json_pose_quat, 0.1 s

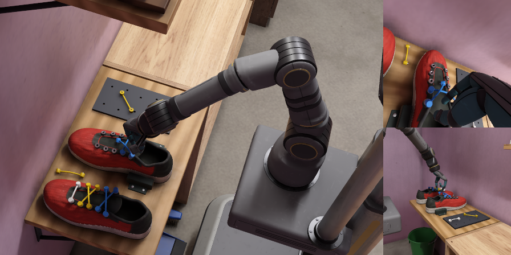R 451 104 127, -17 11 -98, 81 -55 -21, 7, tips 13 26 105, 13 53 105, 6 37 62. Base. Camera 217 901 1515, 7 -54 -84, -95 -30 11
{"arm": {"position": [0.451, 0.104, 0.127], "rotation": [0.090, -0.878, -0.467, 0.050], "gripper": 0.007, "thumb": [0.013, 0.026, 0.105], "index": [0.013, 0.053, 0.105], "middle": [0.006, 0.037, 0.062]}, "base": [0.000, 0.000, 0.000]}

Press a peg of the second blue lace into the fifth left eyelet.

{"arm": {"position": [0.451, 0.103, 0.127], "rotation": [0.091, -0.880, -0.463, 0.051], "index": [0.013, 0.054, 0.105]}}
